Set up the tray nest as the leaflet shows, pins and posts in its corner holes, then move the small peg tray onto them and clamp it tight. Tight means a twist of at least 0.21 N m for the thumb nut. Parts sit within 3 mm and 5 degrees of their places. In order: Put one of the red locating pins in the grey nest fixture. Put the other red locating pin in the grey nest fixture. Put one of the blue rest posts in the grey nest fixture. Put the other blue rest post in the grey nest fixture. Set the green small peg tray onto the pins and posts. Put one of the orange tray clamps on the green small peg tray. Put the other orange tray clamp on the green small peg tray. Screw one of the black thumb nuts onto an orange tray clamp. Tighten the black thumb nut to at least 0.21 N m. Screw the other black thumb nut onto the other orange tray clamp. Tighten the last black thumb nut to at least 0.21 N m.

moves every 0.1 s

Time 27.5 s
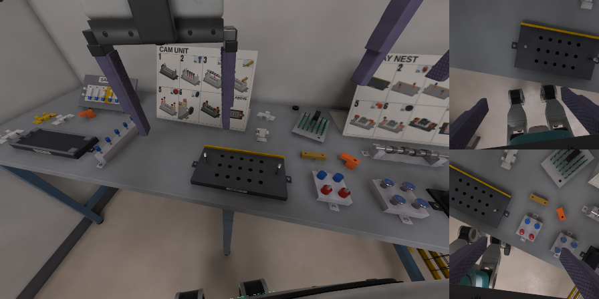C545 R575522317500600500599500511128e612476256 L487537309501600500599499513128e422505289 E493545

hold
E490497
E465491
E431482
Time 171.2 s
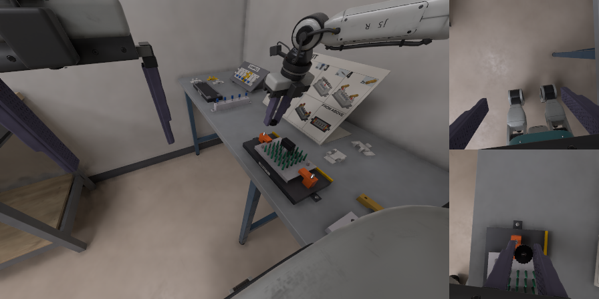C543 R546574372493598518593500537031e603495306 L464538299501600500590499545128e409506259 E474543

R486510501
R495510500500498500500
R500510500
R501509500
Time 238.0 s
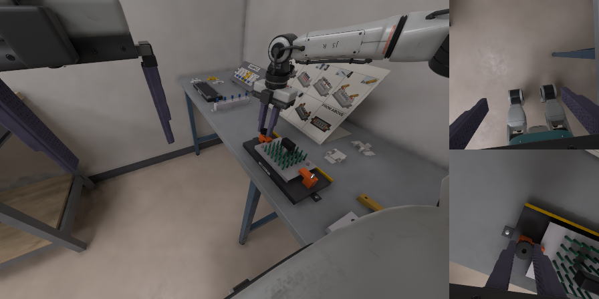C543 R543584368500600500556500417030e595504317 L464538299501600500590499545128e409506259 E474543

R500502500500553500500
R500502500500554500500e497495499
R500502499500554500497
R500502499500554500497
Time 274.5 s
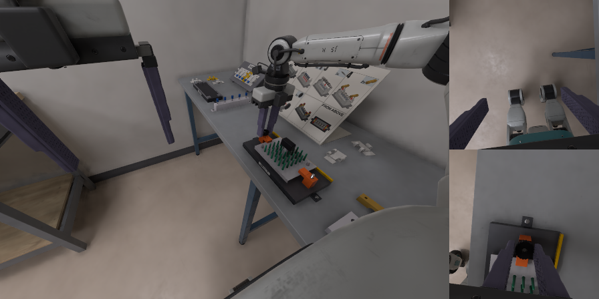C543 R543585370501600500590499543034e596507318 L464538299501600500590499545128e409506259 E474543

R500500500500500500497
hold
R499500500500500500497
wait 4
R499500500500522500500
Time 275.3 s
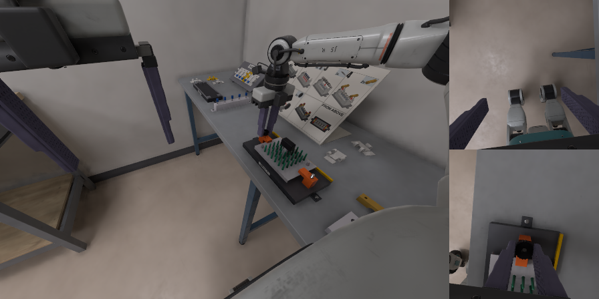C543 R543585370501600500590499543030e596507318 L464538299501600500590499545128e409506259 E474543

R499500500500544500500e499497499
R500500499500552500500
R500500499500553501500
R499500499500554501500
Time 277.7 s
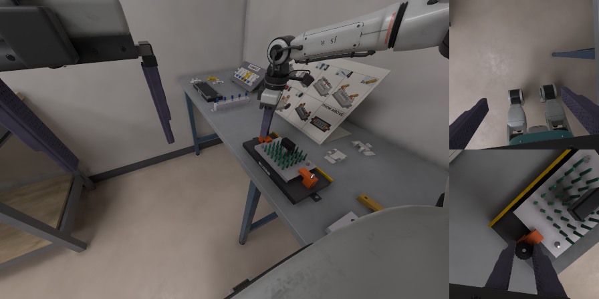C543 R541585368500600500450500414030e591498316 L464538299501600500590499545128e409506259 E474543

R499500500500551500500
R499500500500553501500e496493498
R499500500500554501500e501499499
R499500500500550500500
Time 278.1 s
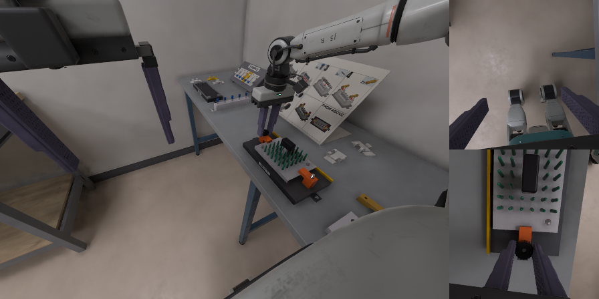C543 R540585369499600500403499475030e589495315 L464538299501600500590499545128e409506259 E474543

R500500499500531500500
R500500499500511500500
hold
hold
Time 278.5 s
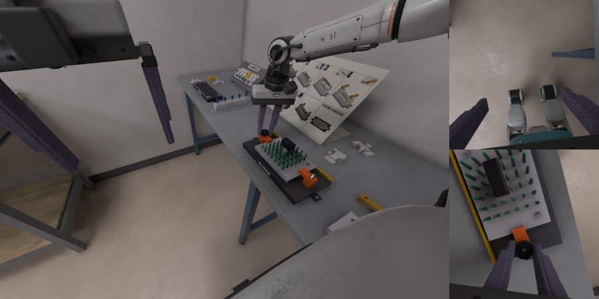C543 R540585369500600501400500502031e588494315 L464538299501600500590499545128e409506259 E474543

R499500499500523500500e505506502
R499500499500545500500e504504501
R500500500500553501507e502502501
R500500500500554500500e499499500
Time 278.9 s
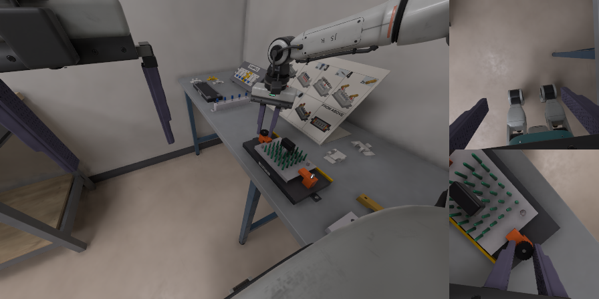C543 R540585370500600501414499552031e589495315 L464538299501600500590499545128e409506259 E474543

R500500500500554500507e500501500
R500500500500550500507
R501500500499531500507
R501500500500512500500
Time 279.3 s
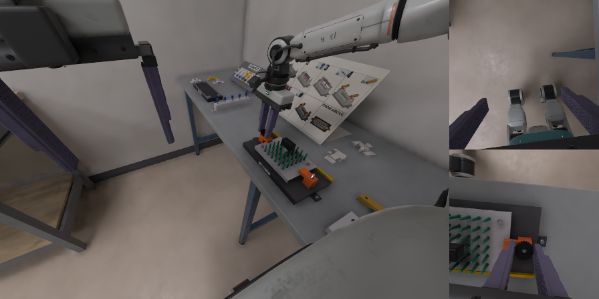C543 R541585371500600501464499593032e588494315 L464538299501600500590499545128e409506259 E474543

hold
hold
hold
hold
R500500500500522500500e504506502
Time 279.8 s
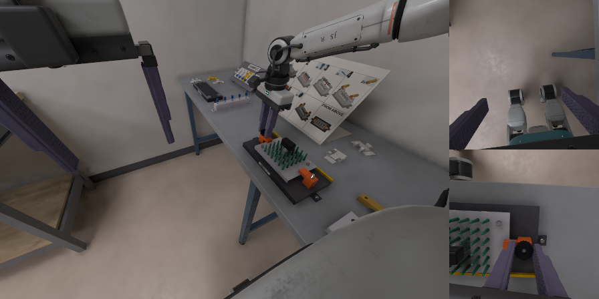C543 R541585371500600501470499596031e588494315 L464538299501600500590499545128e409506259 E474543

R500500500500544500500
R500500500500552500507
R501500500500550500507e493491498
R500500499500532500507
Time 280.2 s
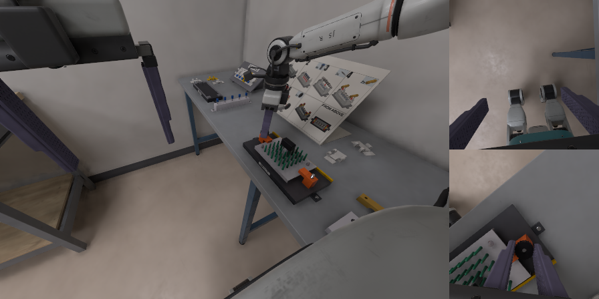C543 R542585371501600500541499591032e587492314 L464538299501600500590499544128e409506259 E474543

hold
hold
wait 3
R500500499500500501504
hold
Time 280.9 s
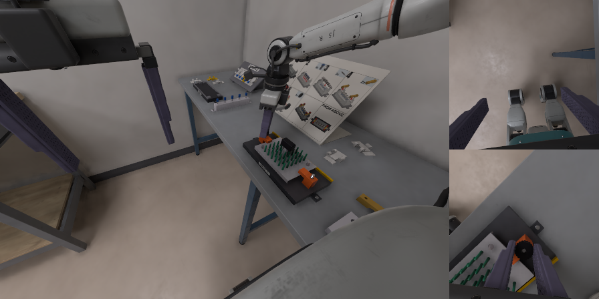C543 R542585371501600501544499590031e587492314 L464538299501600500590499545128e409506259 E474543

R500500499499500500500
hold
hold
hold
hold
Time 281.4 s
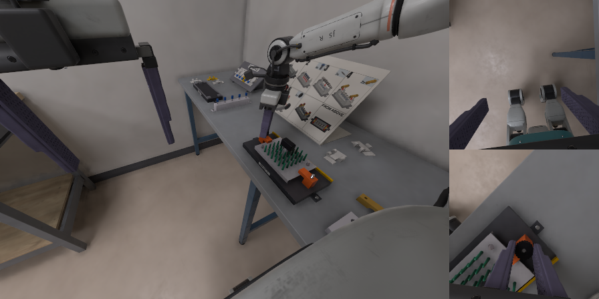C543 R542586371501600500545499589031e586492314 L464538299501600500590499545128e409506259 E474543

R500500500500503500500
R500500500500507500500
hold
R500500500500502500500
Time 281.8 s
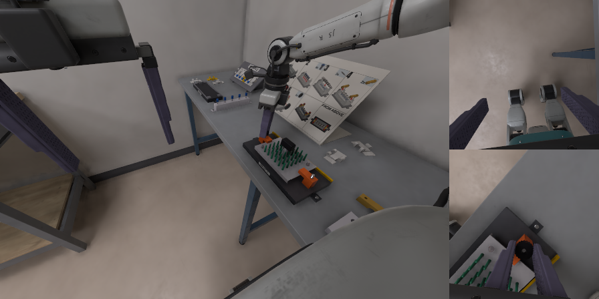C543 R542586371501600500550499586030e586491314 L464538299501600500590499545128e409506259 E474543

hold
hold
R500500499500504500500
R500500499500507500500
R500500499500505500500
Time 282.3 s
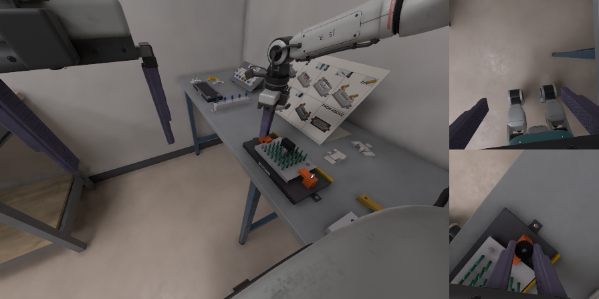C543 R543586371501600501555499584030e586491314 L464538299501600500590499545128e409506259 E474543

R500500500499502500504
hold
hold
hold
hold
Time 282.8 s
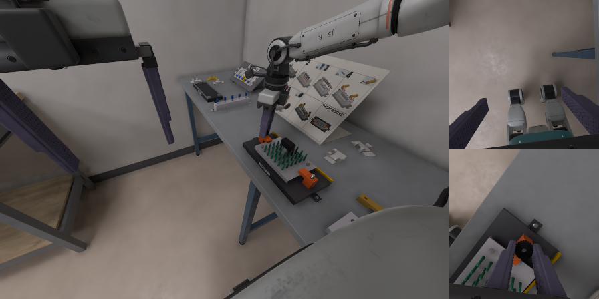C543 R543586371501600500557500582029e585491314 L464538299501600500590499545128e409506259 E474543

R499500500500504500500
R499500500500507500500
hold
R500500499500503500500
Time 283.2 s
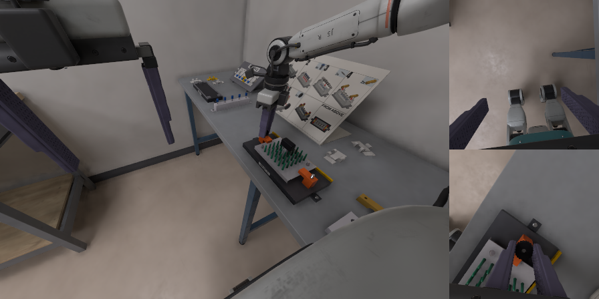C543 R543586371501600500561500579029e585491314 L464538299501600500590499545128e409506259 E474543

hold
hold
R500500499500504500500
R500500499500506500500
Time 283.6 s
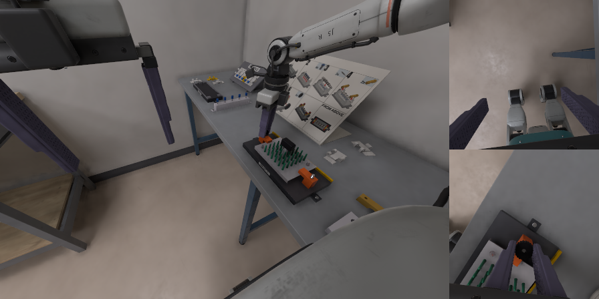C543 R543586371501600500564499577029e585490314 L464538299501600500590499545128e409506259 E474543

R500500499500505500500
hold
hold
R500500499500504500500
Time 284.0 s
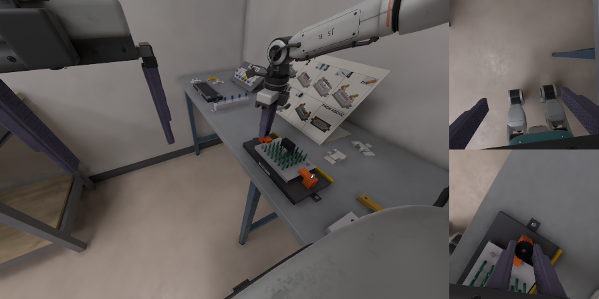C543 R543586371501600500565499576029e585490314 L464538299501600500590499545128e409506259 E474543

R500500499500507500500e493495498
hold
hold
hold
R500500499499502500515
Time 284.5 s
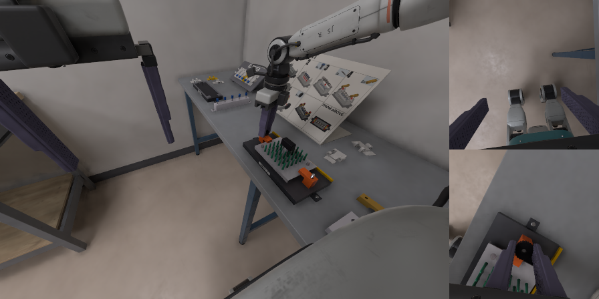C543 R543585371501600501569499573029e583488313 L464538299501600500590499545128e409505259 E474543

R500500499499502500509
hold
R500500499500501500500
R500500500500498500500
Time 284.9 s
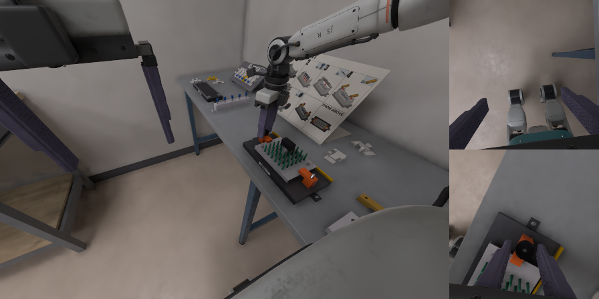C543 R543585371501600500570500572044e583488313 L464538299501600500590499545128e409505259 E474543

R500500501500483500500
R500500500500466500500e514513504
R501500500500459500500
R501501500500458500500
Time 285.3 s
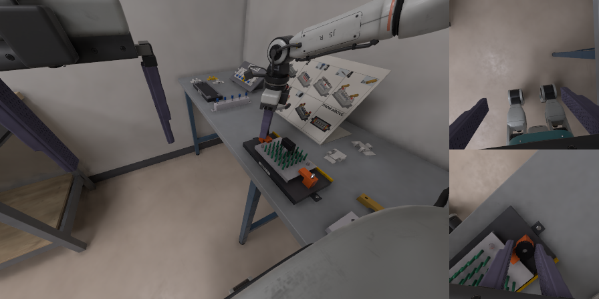C543 R542585371501600500534500594038e587492314 L464538299501600500590499545128e409506259 E474543

R500500500500458500500e510510503
R500500500500458500500
R500500500500458500500
R500500500500461500500
